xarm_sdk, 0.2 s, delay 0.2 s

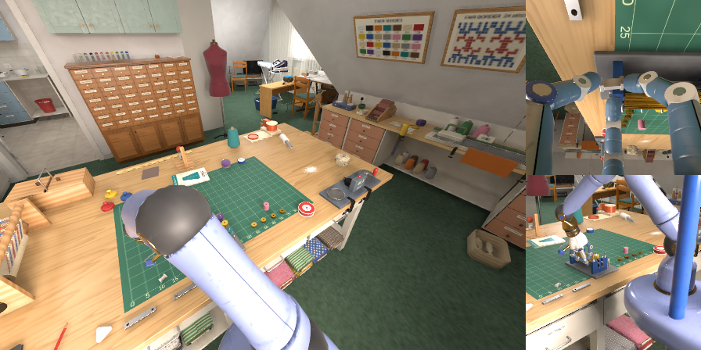R 474 112 104, 1 -40 -92, 90 -40 18, 24, tips 0 -23 146, 17 10 145, -15 9 145. Camera 14 106 749, 68 -42 -60, -52 -85 0
arm.set_servo_cartesian([473.7, 112.1, 104.3, 168.8, 20.6, 61.9])
arm.set_gripper_position(146)
arm.move_thumb(0.0, -23.4, 146.5)
arm.move_index(17.2, 10.5, 145.3)
arm.move_middle(-14.8, 8.6, 144.5)

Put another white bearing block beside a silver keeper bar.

arm.set_servo_cartesian([474.2, 130.3, 51.5, 169.7, 20.7, 62.2])
arm.set_gripper_position(54)
arm.move_thumb(0.0, -19.4, 144.7)
arm.move_index(14.6, 6.7, 143.7)
arm.move_middle(-14.6, 8.4, 144.4)
